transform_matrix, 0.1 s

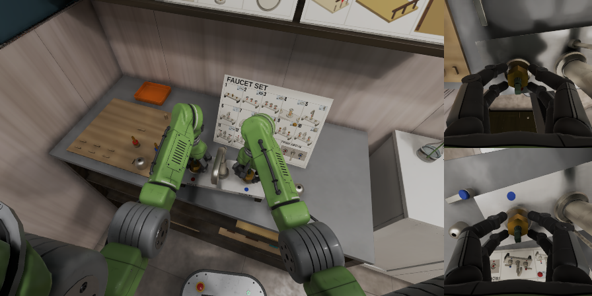R 488 -52 904, 0 0 -100, 33 94 0, 33, tips 18 -25 147, 18 24 147, -18 24 147, -18 -25 147. L 509 150 904, 0 0 -100, -24 -97 0, 33, tips 18 24 147, 18 -25 147, -18 -25 147, -18 25 146. Base. Head 6 55. Camera 105 8 1604, 57 6 -82, 10 -99 0
right matrix: -0.943 0.332 -0.004 0.488 0.332 0.943 -0.004 -0.052 0.003 -0.005 -1.000 0.904; gripper: 0.033; thumb: 0.018 -0.025 0.147; index: 0.018 0.024 0.147; middle: -0.018 0.024 0.147; ring: -0.018 -0.025 0.147
left matrix: 0.970 -0.244 -0.004 0.509 -0.244 -0.970 0.001 0.150 -0.005 0.000 -1.000 0.904; gripper: 0.033; thumb: 0.018 0.024 0.147; index: 0.018 -0.025 0.147; middle: -0.018 -0.025 0.147; ring: -0.018 0.025 0.146
base: 0.000 0.000 0.000
head: 0.103 0.959

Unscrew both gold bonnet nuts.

right matrix: -0.690 0.724 0.002 0.488 0.724 0.690 -0.003 -0.052 -0.003 0.000 -1.000 0.904; thumb: 0.018 -0.026 0.147; ring: -0.018 -0.026 0.147
left matrix: 0.759 -0.651 0.004 0.509 -0.651 -0.759 0.001 0.151 0.002 -0.004 -1.000 0.904; middle: -0.018 -0.026 0.147
head: 0.102 0.959
